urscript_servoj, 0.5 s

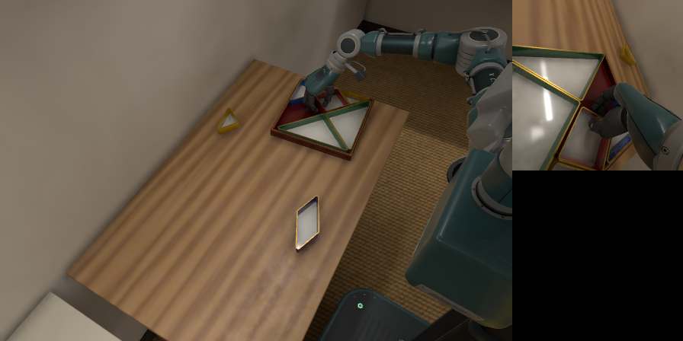R joints 71 74 -84 81 109 -55 -53, 523 -400 26, -6 -12 -99, 62 77 -13, 18, tips 15 30 124, 24 63 125, 6 63 126, -10 40 65, -22 39 57. Torso joints 649. Camera 167 436 908, 35 -47 -81, -83 -56 -3
servoj([1.2309, 1.2854, -1.4712, 1.4215, 1.9038, -0.9653, -0.9290])
rq_move(207)
set_thumb([0.015, 0.030, 0.124])
set_index([0.024, 0.063, 0.125])
set_middle([0.006, 0.063, 0.126])
set_ring([-0.010, 0.040, 0.065])
set_little([-0.022, 0.039, 0.057])
set_torso([0.649])

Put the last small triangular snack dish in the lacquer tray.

servoj([1.2567, 1.2984, -1.4531, 1.4393, 1.8931, -1.0049, -0.9056])
rq_move(206)
set_index([0.024, 0.064, 0.125])
set_ring([-0.010, 0.041, 0.066])
set_little([-0.021, 0.039, 0.059])
